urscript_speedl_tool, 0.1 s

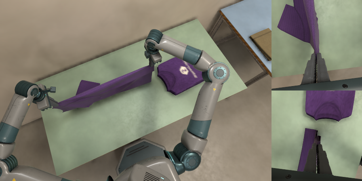R 70 927 501, 1 100 1, 41 0 -91, 4. L -508 926 246, -1 100 1, 40 1 -91, 4. Base. Camera 1234, -3 94 33, 100 3 0

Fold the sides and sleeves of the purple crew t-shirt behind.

speedl(in_tool([-0.004, 0.056, 0.076, 0.00, 0.00, 0.00]), a=5) # right
rq_move(254) # right
speedl(in_tool([-0.001, 0.060, 0.079, 0.00, 0.00, 0.00]), a=5) # left
rq_move(254) # left
set_base([0.000, 0.000, 0.00])
